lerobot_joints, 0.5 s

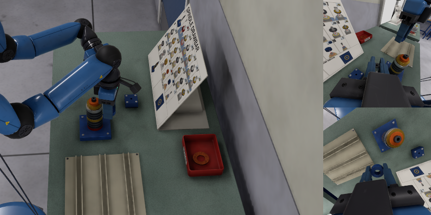R joints -35 27 79 0 -107 -130, 499 81 1034, 0 0 -100, 26 96 0, 35. L joints 34 10 76 70 -95 -96, 518 259 1019, 43 -83 -34, -89 -46 0, 14. Torso joints 845. Base. Camera 451 -1014 2175, 14 69 -71, 99 -13 6
{"right_j1.pos": -35.3, "right_j2.pos": 27.2, "right_j3.pos": 79.4, "right_j4.pos": 0.0, "right_j5.pos": -106.6, "right_j6.pos": -129.5, "right_grip.pos": 37, "left_j1.pos": 34.0, "left_j2.pos": 9.6, "left_j3.pos": 75.9, "left_j4.pos": 69.7, "left_j5.pos": -94.6, "left_j6.pos": -96.5, "left_grip.pos": 15, "t1.pos": 844.7, "forward.pos": 0.0, "left.pos": 0.0, "turn_left.pos": 0.0}

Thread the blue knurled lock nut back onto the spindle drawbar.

{"right_j1.pos": -39.7, "right_j2.pos": 28.1, "right_j3.pos": 79.3, "right_j4.pos": 0.4, "right_j5.pos": -107.6, "right_j6.pos": -144.3, "right_grip.pos": 26, "left_j1.pos": 34.0, "left_j2.pos": 9.6, "left_j3.pos": 75.9, "left_j4.pos": 69.7, "left_j5.pos": -94.6, "left_j6.pos": -96.5, "left_grip.pos": 0, "t1.pos": 844.7, "forward.pos": 0.0, "left.pos": 0.1, "turn_left.pos": 0.0}
